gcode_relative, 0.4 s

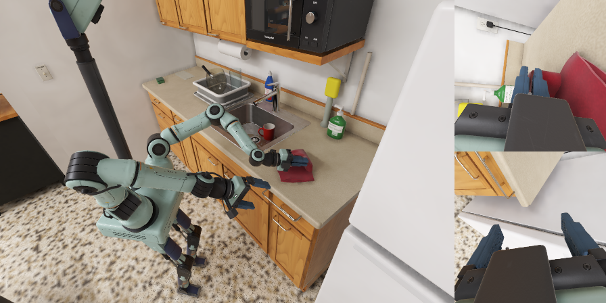R 478 -109 1069, 75 34 -57, 52 24 82, 94. L 674 180 978, 97 15 -20, -18 -12 -98, 9. Camera 510 -637 1706, -18 76 -63, 98 15 -10

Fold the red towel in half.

T2 G91 G1 X-19.9 Y-17.4 Z-24.3 A0.7 B5.6 C0.9 S0.0
